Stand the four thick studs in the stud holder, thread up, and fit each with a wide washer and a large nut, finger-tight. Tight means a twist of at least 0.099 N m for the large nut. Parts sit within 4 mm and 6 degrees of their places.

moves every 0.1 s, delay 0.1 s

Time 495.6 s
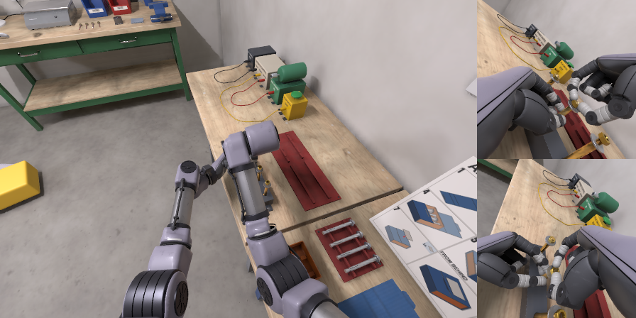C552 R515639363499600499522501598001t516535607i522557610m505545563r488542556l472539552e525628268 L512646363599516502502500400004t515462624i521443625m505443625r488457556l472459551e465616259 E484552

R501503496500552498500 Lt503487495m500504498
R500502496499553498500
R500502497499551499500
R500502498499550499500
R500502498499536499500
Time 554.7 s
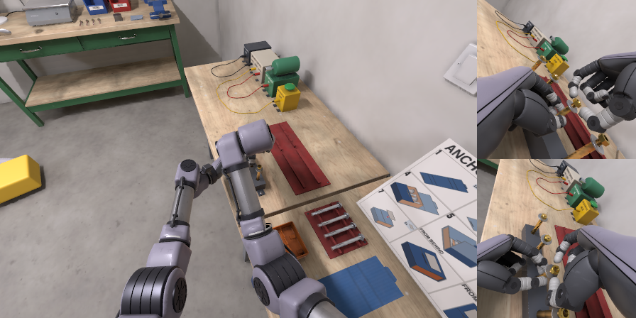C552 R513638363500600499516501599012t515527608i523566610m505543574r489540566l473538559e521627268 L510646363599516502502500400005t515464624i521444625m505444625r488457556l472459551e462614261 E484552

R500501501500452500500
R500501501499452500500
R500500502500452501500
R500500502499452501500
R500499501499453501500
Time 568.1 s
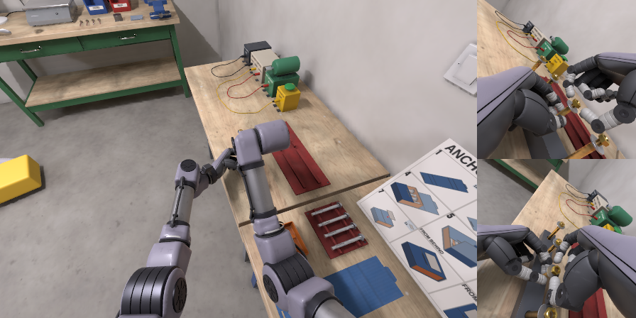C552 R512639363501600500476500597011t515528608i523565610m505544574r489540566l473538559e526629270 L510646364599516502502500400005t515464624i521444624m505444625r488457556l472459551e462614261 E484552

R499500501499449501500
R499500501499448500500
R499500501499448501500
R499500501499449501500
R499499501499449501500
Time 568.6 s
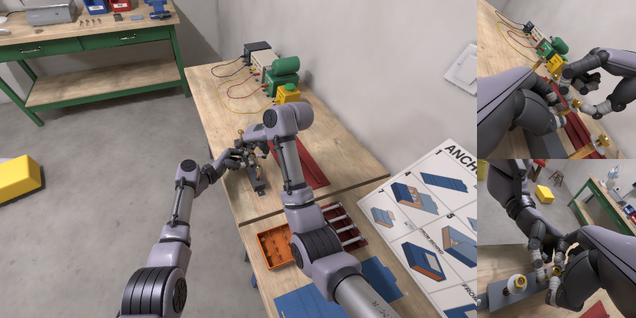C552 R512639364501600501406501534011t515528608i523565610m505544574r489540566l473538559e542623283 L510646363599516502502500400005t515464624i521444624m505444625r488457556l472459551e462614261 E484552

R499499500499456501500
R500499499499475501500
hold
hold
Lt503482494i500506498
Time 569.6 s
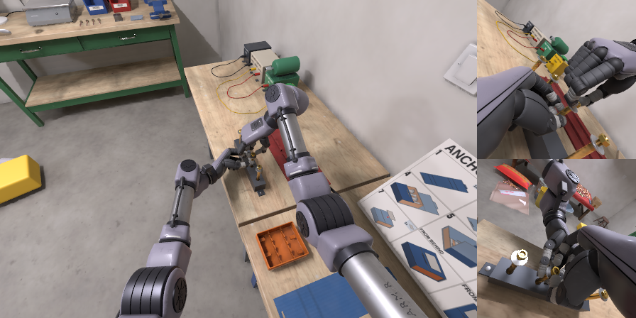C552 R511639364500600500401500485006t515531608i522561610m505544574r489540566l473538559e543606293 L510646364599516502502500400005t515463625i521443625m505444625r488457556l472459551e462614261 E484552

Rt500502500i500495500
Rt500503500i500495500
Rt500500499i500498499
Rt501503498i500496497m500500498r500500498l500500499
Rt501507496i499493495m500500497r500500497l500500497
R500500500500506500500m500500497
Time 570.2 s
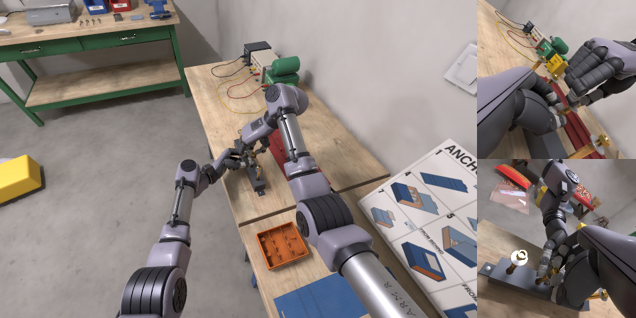C552 R511639364500600500401500485002t515533608i522556609m505544573r489540565l473538559e543606293 L510646364599516502502500400005t515463625i521443625m505444625r488457556l472459551e462614261 E484552

R501500500500524499500t501508497i499492496m500500497r500500497
R502500499500541499500m500500497r500500497l500500498
R502501498500550500500m500500497l500500498
R501501498500551501500t502508497m500500497r500500497l500500498
R502501499500552501500m500500497l500501498
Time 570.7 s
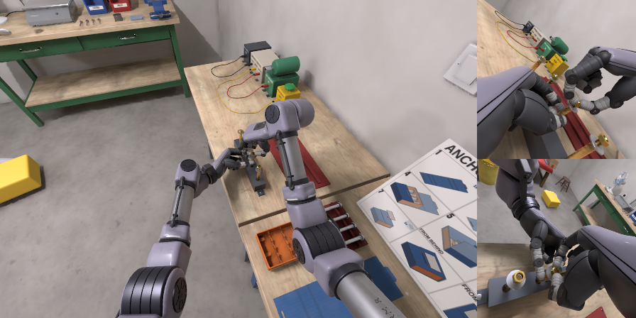C552 R512639364500600500411500546001t514534608i522556609m505544568r489540561l473538555e543620284 L510646364599516502502500400005t515463625i521443625m505444625r488457556l472459551e462614261 E484552

R502501498500552500500
R501501498500551499500m500500497r500501498l500501498
R501501498500553499500
R501501497500552499500
R501501497500551498500t503507497i499491495m500501498r500501498l500501499
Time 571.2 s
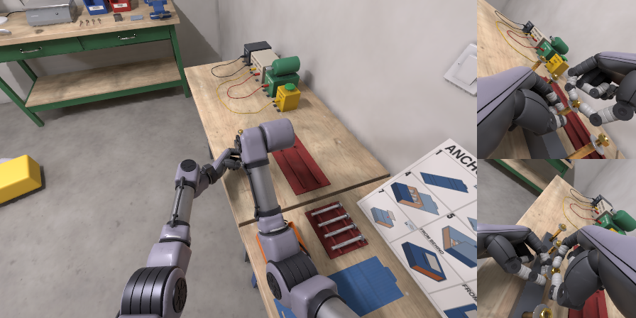C552 R513639363498600500490500600001t514534608i522556610m505544564r488541557l473539552e528629271 L510646363599516502502500400005t515463625i521443625m505444625r488457556l472459551e462614261 E484552

R500501497499551498500
R500501497499553499500
R499501497500552499500
R499501497500551498500
R498501498499550499500
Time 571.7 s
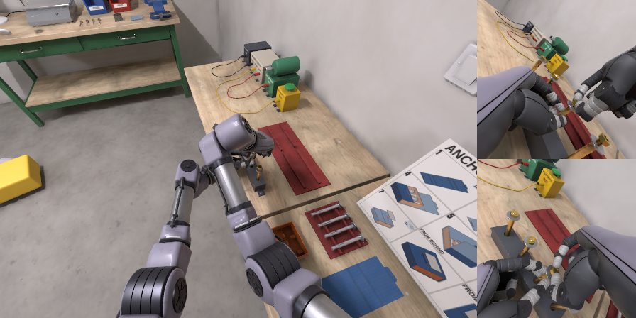C552 R512639362499600500577501564001t515534608i522556610m505545563r488542556l472540551e517620272 L510646363599516502502500400005t515464625i521444625m505444625r488457556l472459551e462614261 E484552

R499500498499546500500
R500500498500529499500
hold
hold
hold
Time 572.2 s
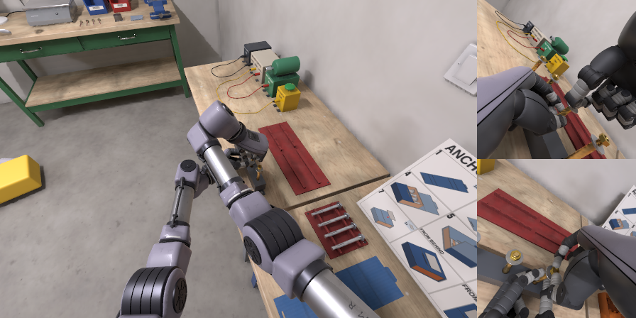C552 R512639362500600500599500514001t516534608i522556610m505545563r488542556l472540551e515602282 L510646363599516502502500400005t515464625i521444625m505444625r488457556l472459551e462614260 E484552

Rt501505498i499493496r500501500
Rt500502500i500498499
Rt500499500i500501500r500499500
Rr500499500
Rt500499500i500501500
Rt500499500
Rt500496500i500503500
Rt500493500i501508499m500499503r500499503l500499502
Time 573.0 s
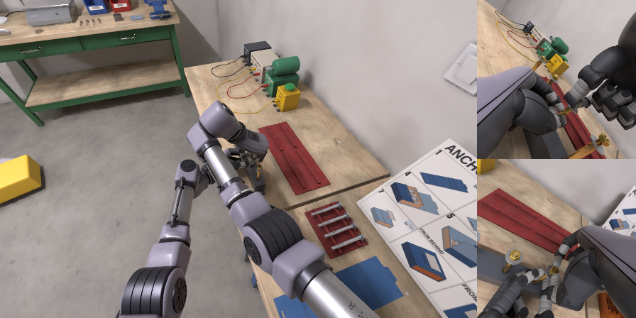C552 R512639362500600500599500515004t515533608i522558610m505545563r488542556l472540551e515602282 L510646363599516502502500400005t515464625i521444625m505444625r488457556l472459551e462614261 E484552

Rt500495500i501509499m500499506r500499505l500499504
Rt500498500i500505499m500500507r500500507l500499505
R500500500500497500500i500501500m500500506r500499506l500499505 Lt502482493
R501500501500480501500i500498500m500500506r500499505l500499504
R501501500500461501500
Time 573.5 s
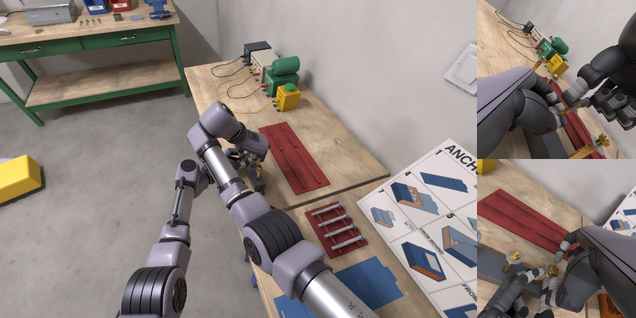C552 R512639362500600500599500517013t515527608i523566609m505544570r489541563l473538556e515603282 L510646364599516502502500400005t515463625i521444625m505444625r488457556l472459551e462614261 E484552

R502501499500451500500i500499500r500500502
R502500500501449499500l500500501
R502500502501448499500
R502500501500448500500
R501500501500448500500
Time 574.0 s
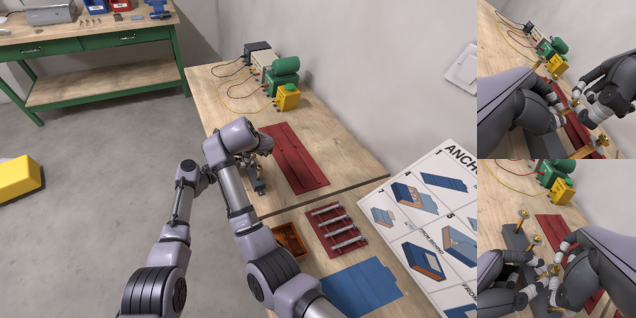C552 R513639362500600500551500586012t515528608i523565609m505544574r489540566l473538559e518624269 L510646363599516502502500400005t515463624i521443625m505444625r488457556l472459551e462614261 E484552

R500500502501449500500
R499500502500448500500
R499500502499447501500
R500499502500448501500
R500499502500449501500
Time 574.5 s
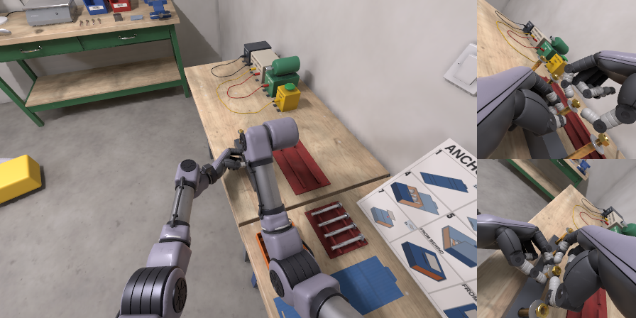C552 R512639363501600500456500590012t515528608i523565609m505544574r489540566l473538560e532629273 L510646364599516502502500400005t515463624i521443625m505444625r488457556l472459551e462614261 E484552

R499500501499448501500
R499500501498448501500
R499500501499449501500
R499499500499451501500
R499499499499466501500
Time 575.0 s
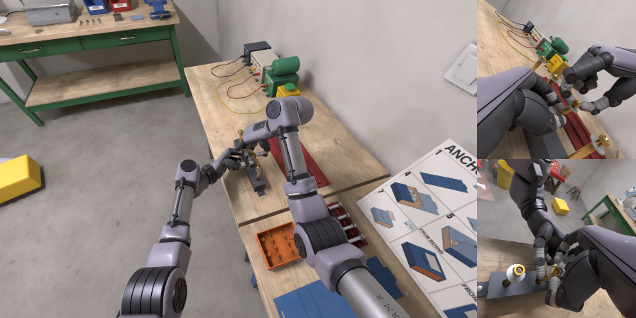C552 R512639364501600501401501515012t515528608i523565609m505544574r489540566l473538560e544616288 L510646364599516502502500400005t515463624i521443625m505444625r488457556l472459551e462614261 E484552

hold
hold
hold
Ri500499500
Rt500504500i500496500
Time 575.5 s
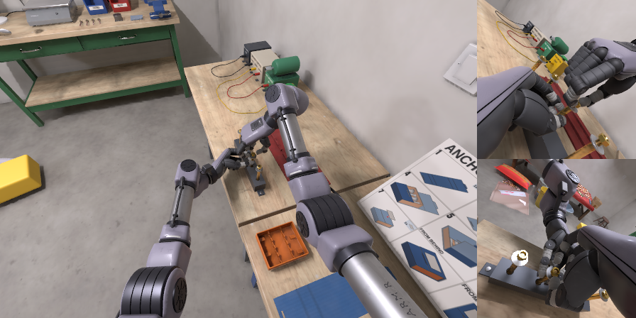C552 R511639364500600500401500485012t515528608i523565609m505544574r489540566l473538560e543606293 L510646364599516502502500400005t515463624i521443625m505444625r488457556l472459551e462614261 E484552

Ri500495500
Rt500504500i500495500
Rt500503500i500495500
Ri500495500
Rt500502500i500495500
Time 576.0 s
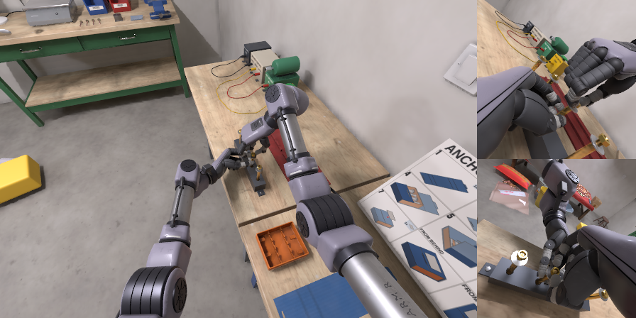C552 R511639364500600500401500485005t515532608i522559609m505544574r489540566l473538560e543606293 L510646364599516502502500400005t515463624i521443625m505444625r488457556l472459551e462614261 E484552

Rt500498500i500499500
Rt501502499i500498498r500500499l500500499
Rt501505497i500495496m500500497r500500497l500500497
R501500500500501500500t501508497i499493496
R501500500500517499500m500500497r500500497
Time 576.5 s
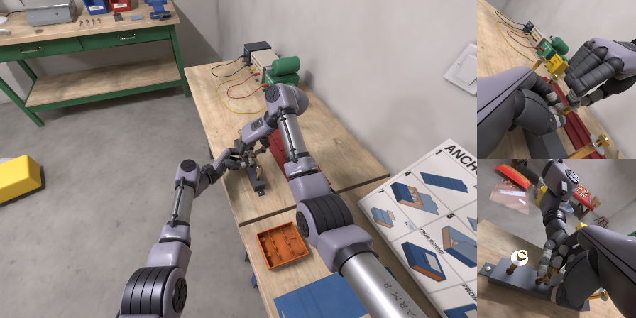C552 R511639364500600500401500485002t516533607i522556609m505544572r489540564l473538558e543606293 L510646364599516502502500400005t515463624i521443625m505444625r488457556l472459551e462614261 E484552

R502501500500538499500t501508497i499492496m500500497r500500497l500500498
R501502499500550500500m500500497l500500498
R502502499500552501500m500500497r500500497l500500498
R502502499500551500500m500500497r500501497l500500498
R502502499500551500500
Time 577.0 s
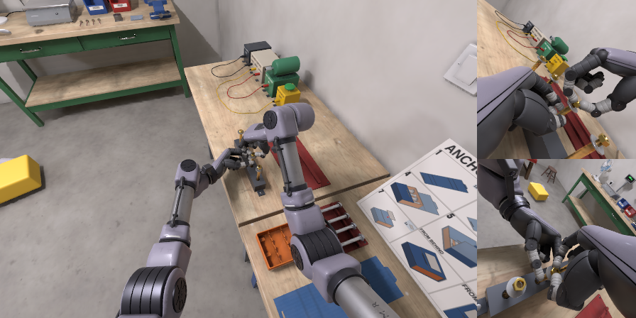C552 R512639364500600500418500558002t515533607i522556610m505544568r489540560l473538555e542623282 L510646364599516502502500400005t515463624i521443625m505444625r488457556l472459551e462614261 E484552

R501502498500553500500i499491495m500500497r500501498l500501498
R501502498500552499500
R501501498500552498500t501508498m500500497r500501498l500501498
R501501497500552498500
R500502497500551499500
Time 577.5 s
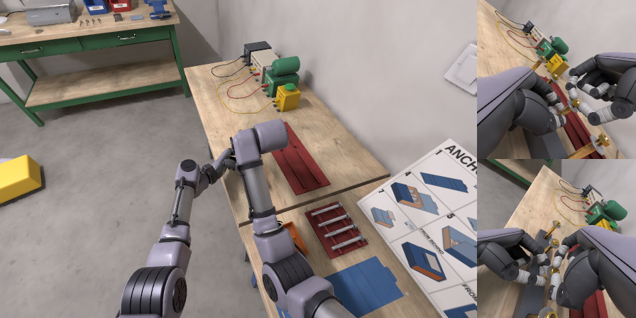C552 R513639364499600500504500600001t515534608i522556610m505544564r488542557l473539552e526629270 L510646363599516502502500400004t515463624i521443625m505444625r488457556l472459551e462614261 E484552

R500502498499552499500m500501499r500501499l500501499
R500502497499551499500
R499502497500551498500
R499502497499551498500
R499502498499550499500
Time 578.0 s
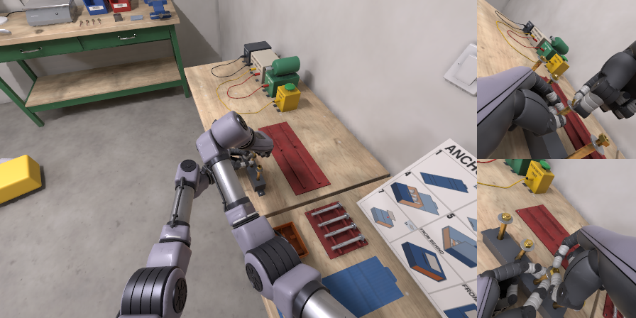C552 R513639363499600501585500553002t515534608i522556610m505545562r488543556l472540551e516617274 L510646363599516502502500400005t515463624i521443625m505444625r488457556l472459551e462614261 E484552

R500502498500535500500
R501501498500515500500
R500501498499503500500
hold
hold
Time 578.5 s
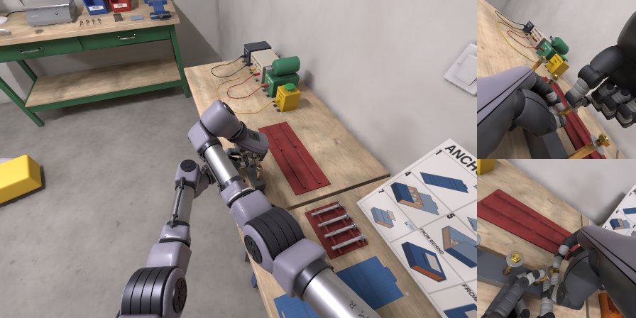C552 R512639362500600500599500514002t515534608i522556610m505545562r488543556l472540551e516602283 L510646364599516502502500400005t515463624i521443625m505444625r488457556l472459551e462614261 E484552

Rt501506497i499492495
Rt501503499i500496498
Rt500499500i500500501
Ri500501500
Rt500499500
Rt500499500i500501499
Rt500498500i500502500
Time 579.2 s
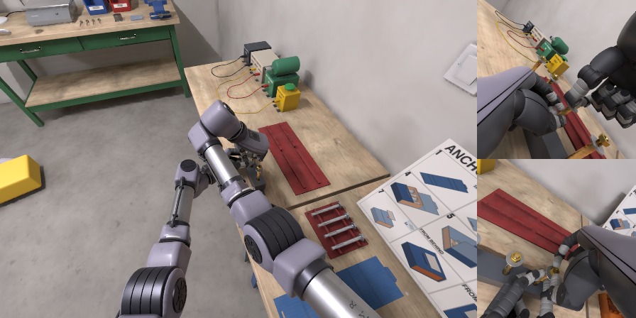C552 R513639362500600500599500515004t515533608i522558610m505545562r488543556l472540551e516602283 L510646364599516502502500400004t515463624i521443625m505444625r488457556l472459551e462614261 E484552

Rt500494500i501507500m500499502r500499502l500499501
Rt500494500i501508500m500499506r500499505l500499504
Rt500496501i500506500m500499508r500498507l501498505
R500500500500499500500t500500501i500502500m500499507r500498506l500498505
R500501500500485500500m500500506r500499505l500499505
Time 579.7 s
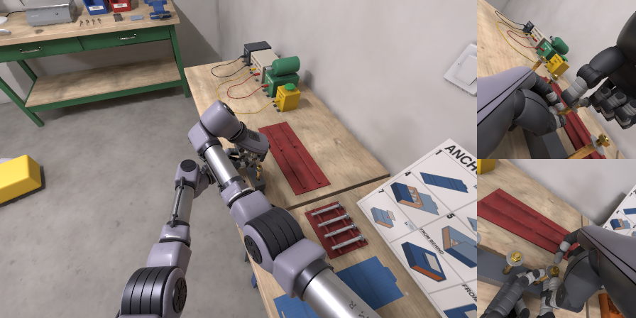C552 R512639362500600500599500515013t515527608i523566610m505544569r489541561l473538555e516602283 L510646364599516502502500400004t515463624i521443625m505444625r488457556l472459551e462614261 E484552

R500501499500466500500r500500504 Lt504483494i500507497m500512494
R501501497500455500500
R501500499500451500500m500500501r500500501
R502500501501449500500
R502500502501450500500
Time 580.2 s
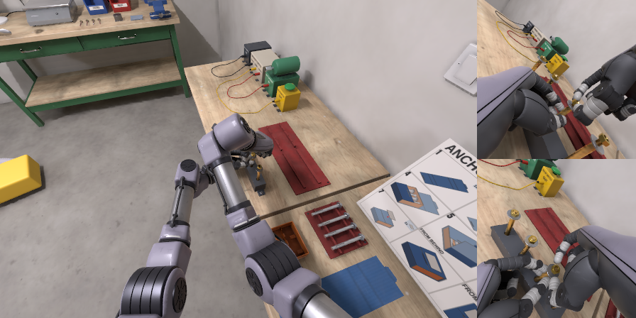C552 R512639362499600499564501576012t515528609i523565610m505543574r489540566l473537559e517619272 L510646364599516502502500400004t515463624i521443624m505444625r488457556l472459551e462614261 E484552

R501500501500450499500
R500500502500449500500
R500500502500449500500
R500501502500450500500
R499501502500449501500
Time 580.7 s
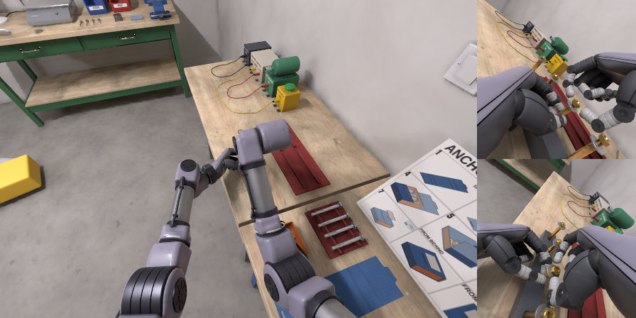C552 R513639363501600500475500597012t515528609i523565610m505543574r489540566l473537559e527629270 L510646364599516502502500400004t515463624i521443624m505444625r488457556l472459551e462614261 E484552

R500500501499449501500
R500500501499449501500
R499500501499449501500
R499500501499449501500
R499499500499449501500
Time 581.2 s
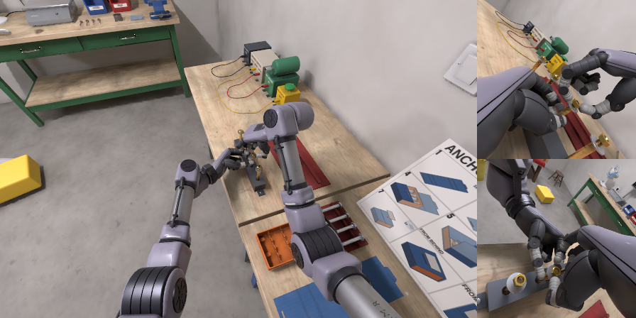C552 R512639364501600501406501535012t515528609i523565610m505543574r489540566l473537559e542623283 L510646364599516502502500400004t515463624i521443624m505444625r488457556l472459551e462614261 E484552

R500499500499462501500
R500499499499484501500
R501500498499496500500
hold
hold
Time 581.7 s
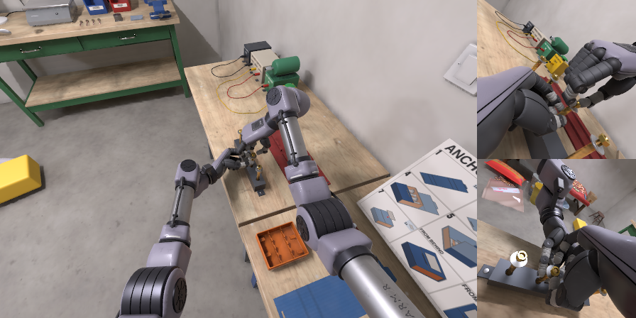C552 R512639364500600500400500491012t515528609i523565610m505543574r489540566l473537559e544608292 L510646364599516502502500400004t516463624i521443624m505444625r488457556l472459551e462614261 E484552

Rt501503500i500496500
Rt500505500i499495500
Ri499495500 Lt502483494i500507498
Ri500495500
Rt500502500i499495500
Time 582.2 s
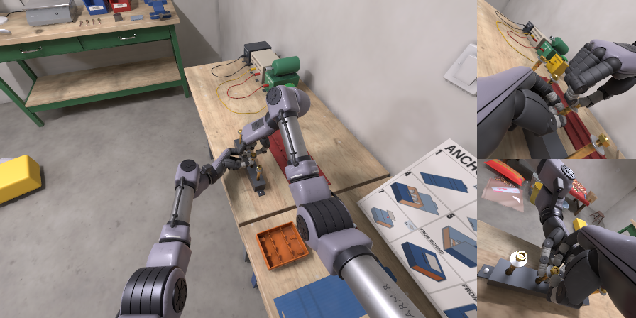C552 R512639364500600500400500492005t515532609i522560610m505543574r489540566l473537559e544608292 L510646364599516502502500400004t515463624i521443625m505444625r488457556l472459551e462614261 E484552

Rt500502500i499495500
Rt500498499i500499499
Rt501502498i500497498m500500499
Rt501505497i499494496m500500497r500500497l500500498
Rt501508497i499492496
R501501500500513500500m500500497r500500497l500500497
R502501500500534500500t501508497i499491495m500500497r500500497
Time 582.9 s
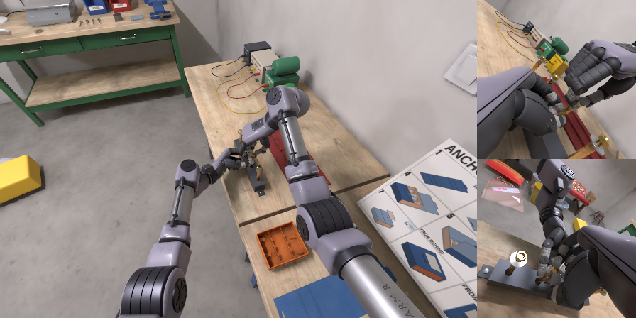C552 R512639364500600500400500492002t515533608i522557609m505543571r489540563l473537558e544608292 L510646364599516502502500400004t515463624i521443625m505444625r488457556l472459551e462614261 E484552

R502501499500547500500m500500497l500500498
R502501499500550500500m500500497r500500497l500500498
R502501499500550500500m500500497r500501497l500500498
R502501498500551500500
R502501497500550500500m500500497r500501497l500501498
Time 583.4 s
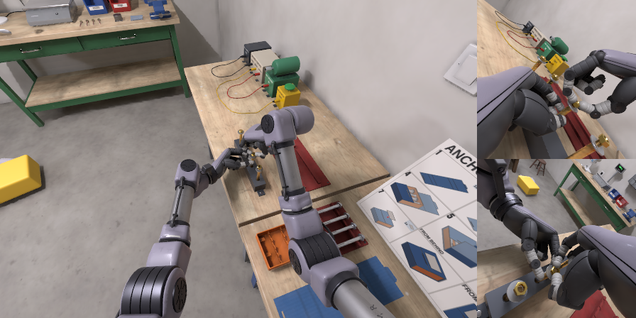C552 R512639364500600500426500567001t514534608i522556609m505544567r489541559l473537554e540626279 L510646364599516502502500400004t515463624i521443625m505444625r488457556l472459551e462614261 E484552

R502500498500550499500
R502500497500550499500
R501501497500550499500m500501498r500501499l500501499
R501501497500550498500
R500500497499550498500
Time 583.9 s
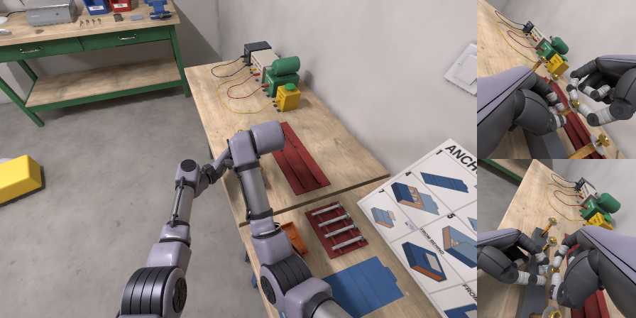C552 R513639363498600500513500599000t514535608i522556610m505544564r488542556l473539552e523628269 L510646363599516502502500400004t515463624i521443625m505444625r488457556l472459551e462614261 E484552

R500500497499550499500r500501500l500501499
R500500497500550499500
R499500498500550499500
R498500498500551499500
R500500498500537499500
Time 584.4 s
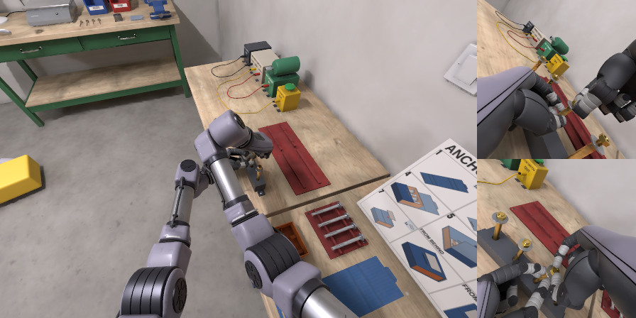C552 R513639362499600500588501547001t514534608i522556610m505545563r488543556l472540551e516613276 L510646363599516502502500400004t515463624i521444625m505444625r488457556l472459551e462614261 E484552

R501499499500517500500
R501499499500504500500
hold
Rt502507498
Rt501503499i500496498
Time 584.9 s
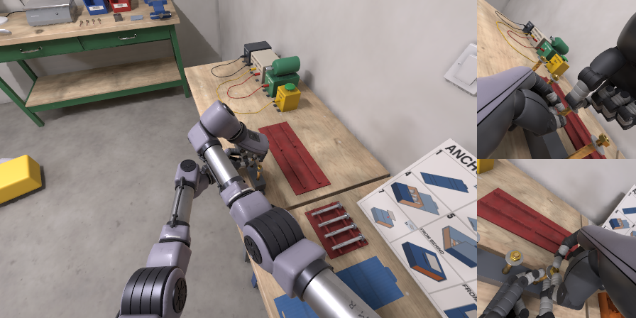C552 R513639362500600500599500514001t515534608i522556610m505545563r488543556l472540551e516602283 L510646364599516502502500400004t515463625i521444625m505445625r488457556l472459551e462614261 E484552

Rt500499500i500499500
Ri500501500
Rt500499500
R500501499t500499500i500501500
Rt500498500i500502500
Rt500495500i501506499m500500501r500499501l500500501
